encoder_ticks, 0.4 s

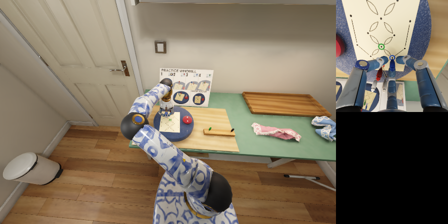R joints -63 68 -78 93 -112 -77 95, 538 161 893, 0 0 -100, 49 87 0, 22, tips 0 -19 146, 17 10 146, -16 10 146. Torso joints 521. Base. Head 0 50. Camera 17 151 1541, 64 0 -77, 0 -100 0
1329,2819,1164,3106,773,1169,3125,22,0,-19,146,17,10,146,-16,10,146,521,0,0,2048,2047,2620

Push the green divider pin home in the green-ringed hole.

1327,2812,1157,3107,766,1163,3126,23,0,-19,146,18,10,146,-17,10,146,521,0,0,2048,2046,2621
